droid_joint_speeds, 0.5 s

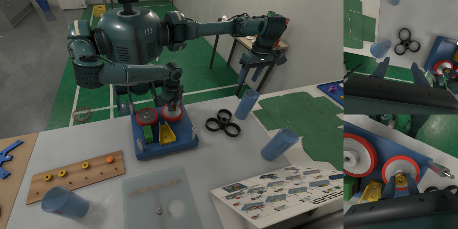R joints 98 -5 -104 98 -84 74 70, 318 107 124, 0 0 -100, -51 86 0, 29. L joints 105 73 -85 98 97 -109 22, 416 412 292, 0 0 -100, -7 -100 0, 60. Torso joints 358. Base. Camera 826 -77 693, -62 22 -76, 32 95 1

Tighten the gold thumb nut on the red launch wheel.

[0.04, -0.01, -0.04, 0.01, 0.03, -0.05, 1.34, 0.79, 0.00, 0.00, 0.00, 0.00, 0.00, 0.00, 0.00, 0.46, 0.000, 0.000, 0.000, 0.000]
